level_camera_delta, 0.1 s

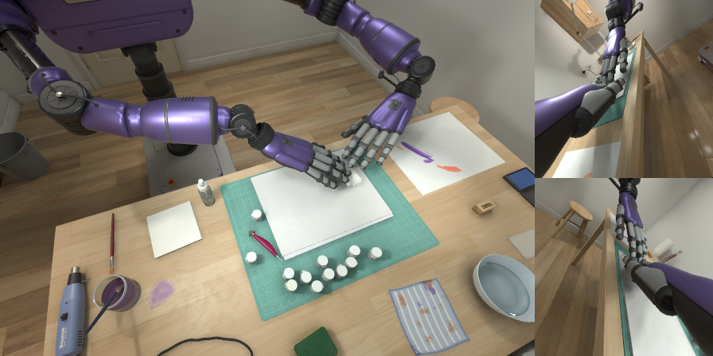R 122 792 507, 15 98 -16, 99 -16 -5, 52, tips 97 182 130, 47 251 169, 8 268 178, -31 254 171, -69 210 155. L 427 792 651, -7 97 -23, 69 21 70, 52, tips 98 -182 130, 47 -251 170, 8 -269 178, -31 -254 170, -69 -214 149. Camera 1507, 1 84 53, 100 -1 0

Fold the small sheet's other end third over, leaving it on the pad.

R500501499500500502499t500500500i501499501m500498502r500500500l499504494 L498513499500500500499t500500500i500499499m501501500r500500500l500500500
